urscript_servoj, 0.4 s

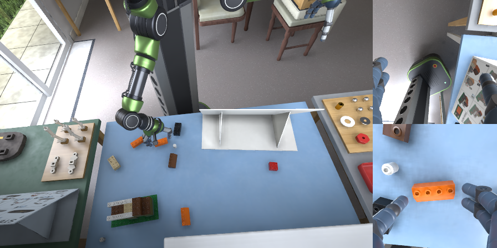R joints 63 -23 80 29 -87 38, 177 -292 34, 0 0 -100, -35 -94 0, 77, tips 0 -48 146, 12 46 147, -12 46 147. L joints 54 -7 119 42 -107 105, 327 442 329, 0 0 -100, 82 -58 0, 126, tips 0 75 145, 12 -74 147, -12 -74 147. Torso joints 831. Base. Camera 634 -374 863, -46 24 -86, 60 79 -10
servoj([1.0988, -0.4034, 1.4038, 0.5003, -1.5224, 0.6717]) # right
rq_move(99) # right
set_thumb([0.000, -0.048, 0.146]) # right
set_index([0.012, 0.046, 0.147]) # right
set_middle([-0.012, 0.046, 0.147]) # right
servoj([0.9461, -0.1218, 2.0850, 0.7371, -1.8619, 1.8390]) # left
rq_move(0) # left
set_thumb([0.000, 0.075, 0.145]) # left
set_index([0.012, -0.074, 0.147]) # left
set_middle([-0.012, -0.074, 0.147]) # left
set_torso([0.831])
set_base([0.000, 0.000, 0.0000])

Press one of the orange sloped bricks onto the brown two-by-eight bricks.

servoj([1.0918, -0.3864, 1.3552, 0.5046, -1.4921, 0.6614]) # right
rq_move(98) # right
set_index([0.012, 0.047, 0.147]) # right
set_middle([-0.012, 0.047, 0.147]) # right
